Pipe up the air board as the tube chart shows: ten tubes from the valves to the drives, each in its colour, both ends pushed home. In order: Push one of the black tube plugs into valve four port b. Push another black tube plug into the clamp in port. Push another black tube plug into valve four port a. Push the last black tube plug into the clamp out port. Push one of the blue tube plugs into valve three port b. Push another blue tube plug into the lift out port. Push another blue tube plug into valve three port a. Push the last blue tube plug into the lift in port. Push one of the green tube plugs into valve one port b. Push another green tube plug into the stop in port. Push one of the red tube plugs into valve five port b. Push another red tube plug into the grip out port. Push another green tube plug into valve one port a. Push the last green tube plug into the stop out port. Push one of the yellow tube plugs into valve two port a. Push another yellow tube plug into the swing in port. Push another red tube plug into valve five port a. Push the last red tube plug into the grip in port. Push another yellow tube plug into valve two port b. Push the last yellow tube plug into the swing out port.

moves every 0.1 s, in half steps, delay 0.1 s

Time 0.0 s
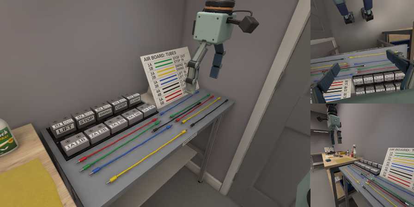C531 R536547362500600501436500423138e600464302

hold
B504500500
B515501500
B529502500
B542503500
B551503500
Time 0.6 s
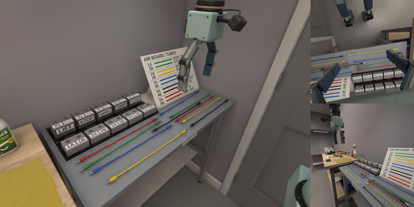C531 R530547367500600501436500423138e595464306

B557504500
B560504500
B559504500
B552503500
B543503500
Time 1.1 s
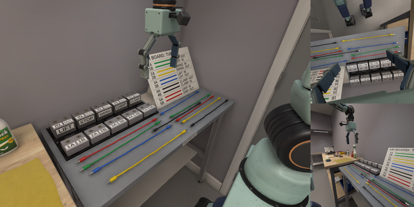C531 R504547386500600500436501423138e570464324

B532502500
B518501500
hold
hold
hold
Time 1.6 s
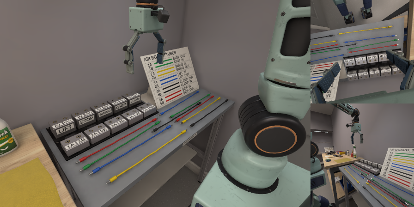C531 R495547393500600500436500423138e558464333

hold
hold
hold
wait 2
R503504503498504500500
R506508508497508497500
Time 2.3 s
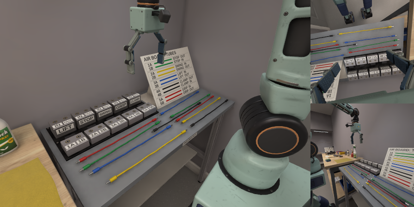C531 R495547393500600500436500423138e558464333

R509512512495512497500
R513516515493516494500
R516522518491520494500
R518526521489522493500e474506523
R523530524487526493500e474508531
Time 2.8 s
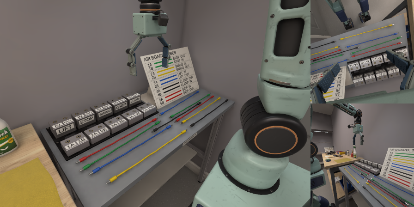C531 R498551396504600493425499434138e553465335

R529532527487530493500e472510534
R531538528483534492500e470514540
R534542530481536492500e470516551
R538544531479538493500e476520558
R540544530479538495500e483522564
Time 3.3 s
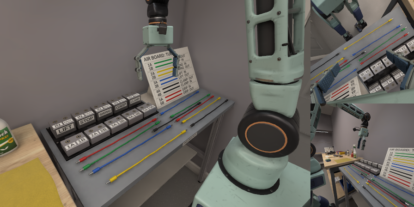C531 R507561404507597476409497460138e545469346

R542548530477542495500e490526570
R545548529474542496500e499528576
R547548527474542498500e509532578
R547546527473544500500e519534576
R549544526471544502500e529536579
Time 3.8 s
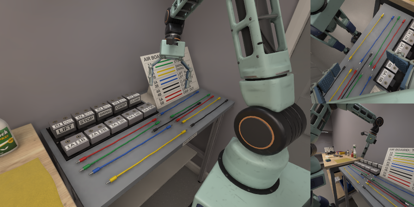C531 R519574412496588453400495499138e543476365

R549542526472542504500e540538575
R548538521474542504500e548538567
R547534519474540506500e554538562
R543530518475538509500e557536554
R541528518477536509500e559536546
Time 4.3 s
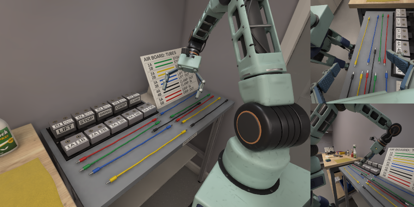C531 R532585418470573438408496539138e555486385

R540524515480532508500e559536538
R536520512482528508500e556532531
R532516512484526509500e554528525
R528512511486522509500e547524519
R524510510490518508500e540522513
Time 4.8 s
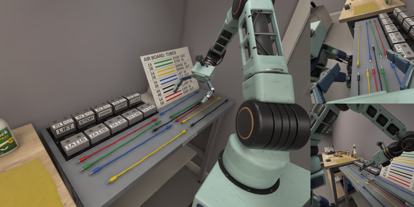C531 R542591421447558438423499564138e571496395

R519508506493514504500e531516507
R514506503493510503500e523512505
R505502503497506503500
R501500502500502502500
R500500500
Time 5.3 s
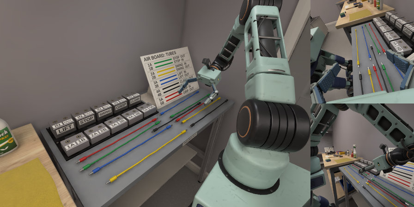C531 R546592423439552440430499571138e578500397

hold
hold
R508512500498500500460
R516526502498500501460
R522534503497500503460
R524536503495500503460
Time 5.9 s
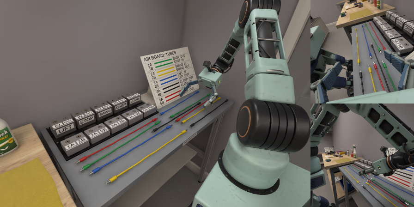C531 R548596423439551440430500571123e579502399

R528542504496500501460
R532550505496500501460
R530548503497500503460
R528544502497500503460
R524536503498498501462
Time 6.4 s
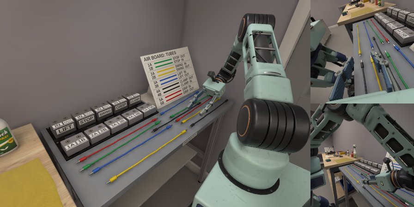C531 R556608424437546437430501571051e584514405

R520528503498498501500
R510516502
hold
hold
R500500500
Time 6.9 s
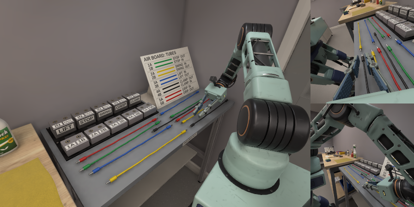C531 R559613424437545436429501570020e587521408

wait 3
R500500498
hold
R502500500
hold
R500500500
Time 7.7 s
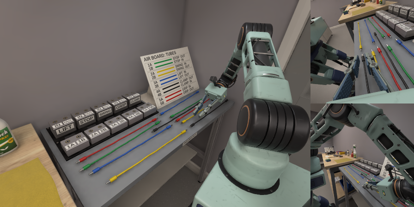C531 R560613424438545436429501570020e587521408

R494508492
R486524482
R481532477
R484530480
R489522485
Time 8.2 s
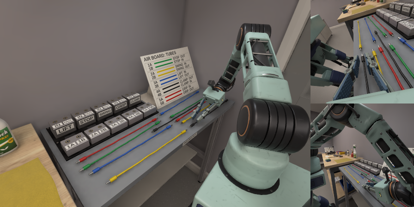C531 R557618420438545436429501570020e586522408

R492516490
R494512490
R496510493
R497506497
hold
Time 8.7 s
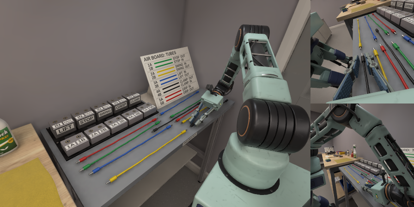C531 R555622418438545436429501570020e586523409

R500500500
R500500500500500500479
hold
hold
hold
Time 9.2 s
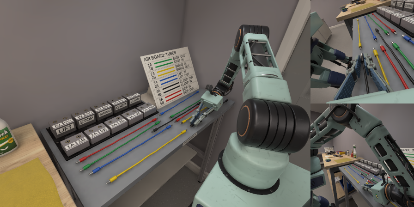C531 R555622418438545436429501570011e585523409

hold
hold
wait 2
R492476498508500492500
R482454498519502482500
R464450498530504470500
